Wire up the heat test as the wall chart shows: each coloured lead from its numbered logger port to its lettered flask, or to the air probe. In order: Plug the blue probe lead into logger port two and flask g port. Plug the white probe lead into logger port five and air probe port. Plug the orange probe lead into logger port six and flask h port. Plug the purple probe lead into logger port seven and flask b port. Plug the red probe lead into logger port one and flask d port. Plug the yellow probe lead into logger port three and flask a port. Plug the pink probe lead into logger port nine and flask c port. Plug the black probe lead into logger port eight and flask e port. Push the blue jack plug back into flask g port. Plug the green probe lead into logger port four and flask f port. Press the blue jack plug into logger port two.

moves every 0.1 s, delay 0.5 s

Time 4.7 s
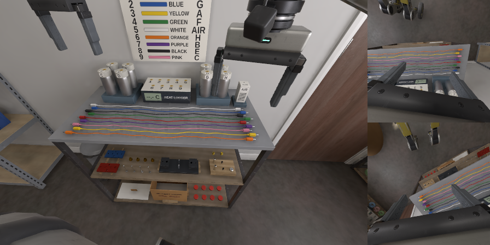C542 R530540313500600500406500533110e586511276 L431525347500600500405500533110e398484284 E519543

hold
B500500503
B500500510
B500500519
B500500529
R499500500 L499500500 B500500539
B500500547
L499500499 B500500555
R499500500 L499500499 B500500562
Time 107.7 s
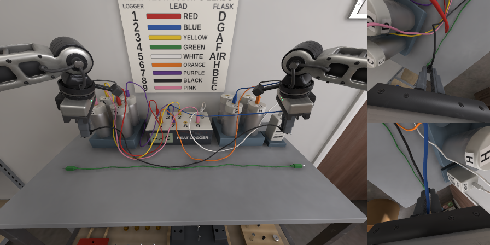C531 R580561341526596509523485596011e608515278 L425559333473596509528517405011e391515277 E497531

R485480528508508515500 L544488523508493486500
R487482529508508516500e492497506 L542490526508493486500
R489484531509508516500 L540492528508493486500
R489485533509508516500 L539494532508493486500
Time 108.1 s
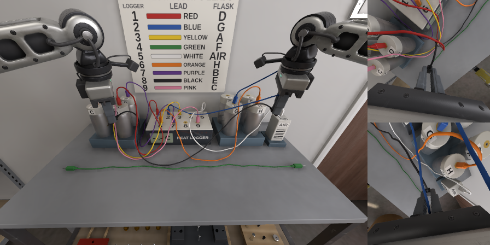C531 R571548349504599517536483592011e605512281 L449548337494598519544520412011e398511281 E497531

R489487534509509516500 L538497536508493486500
R491488534510509515500 L536502537508493486500
R492489533510509515500 L533506536509493486500
R491489533510509516500 L531510535509492486500
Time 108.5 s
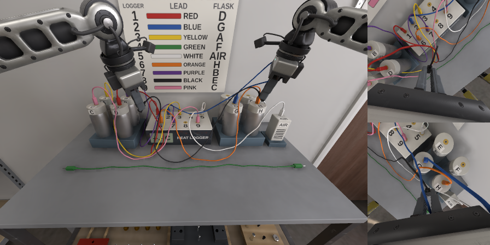C531 R563540361486596525549484586011e600511285 L468543346512595530557518420011e406511287 E497531

R489489535510508517500 L529515533509492486500
R490493533510509517500 L522526527508493486500
R490499530510509516500 L515535519508493486500
R490506524509508513500 L506538509507494489500
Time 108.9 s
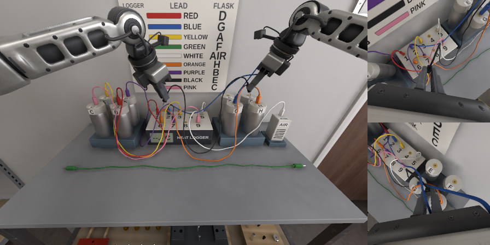C531 R558538373471589534559488580011e595513289 L482541359525588541567514428011e416514293 E497531

R492508520507507510500 L500535502505496492500
R493508515504504506500 L498526499
R494507513 L498519500
R496503510502502501500 L499510501500500500500
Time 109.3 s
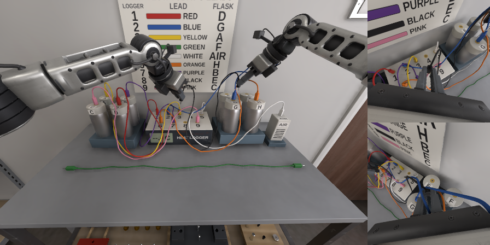C531 R552537387456576548570496572011e591517294 L496548375538574555578506438011e423522297 E497531

R498502507
hold
hold
hold
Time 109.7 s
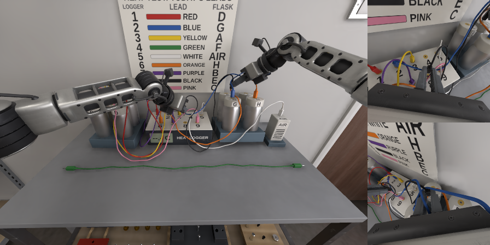C531 R548541393449566556574500567011e592523295 L498562377543564563583500444011e418531297 E497531

hold
hold
L500502502
hold
